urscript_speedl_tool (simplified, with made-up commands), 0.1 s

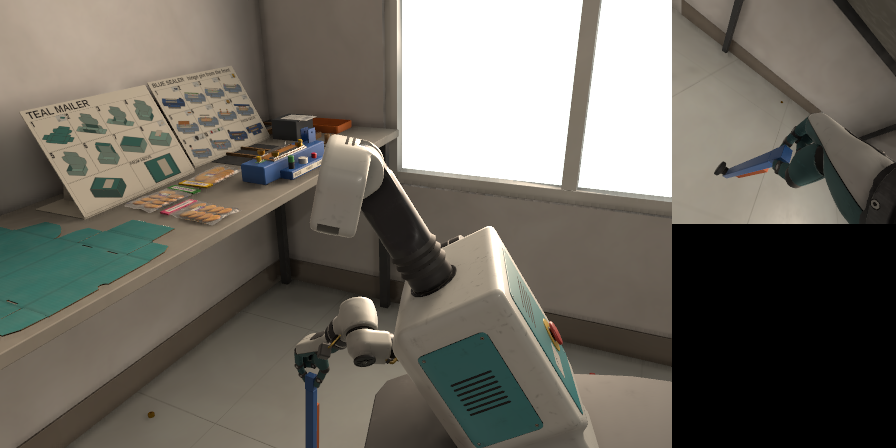R -91 801 1022, -6 100 4, -86 -7 51, 5, tips 16 33 124, 16 62 125, 7 45 63, -10 43 56, -22 42 51. Base. Camera 1277, -2 38 92, 100 5 0

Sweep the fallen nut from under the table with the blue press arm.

speedl(in_tool([-0.020, 0.045, 0.025, -0.38, 0.02, 0.00]), a=5)
rq_move(255)
set_thumb([0.000, 0.000, 0.000])
set_index([0.000, 0.000, 0.000])
set_middle([0.000, 0.000, 0.000])
set_ring([0.000, 0.000, 0.000])
set_little([0.000, 0.000, 0.000])
set_base([0.000, 0.000, 0.00])
